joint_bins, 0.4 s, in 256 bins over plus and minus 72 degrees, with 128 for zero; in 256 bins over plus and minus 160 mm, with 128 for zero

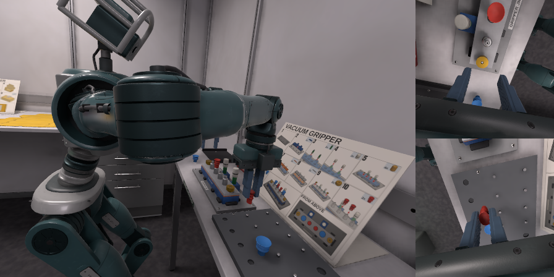R joints 113 70 -108 111 -81 90 -52, 410 -338 109, 0 0 -100, 100 3 0, 16. L joints 99 21 -89 101 -81 92 -9, 413 27 120, 0 0 -100, -100 -1 0, 46. Torso joints 368. Base. Camera 149 -727 345, 31 92 -24, 95 -29 10

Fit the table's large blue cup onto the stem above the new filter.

128 105 130 131 135 123 153 24 126 158 128 147 126 129 116 106 128 128 128 128
